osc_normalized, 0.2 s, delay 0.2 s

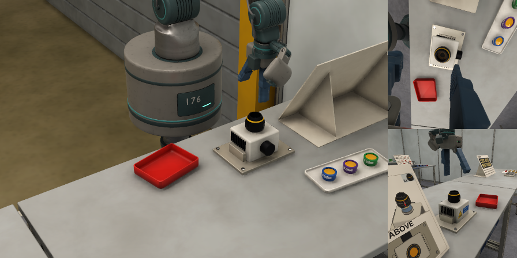R 519 7 213, 0 0 -100, 100 -2 0, 90. Base. Camera 1738 -910 1082, -73 42 -54, 50 86 -1

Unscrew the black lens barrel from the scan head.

[-0.007, -0.035, -0.019, 0.002, 0.001, -0.213, -1.00, 0.000, 0.000, 0.000]
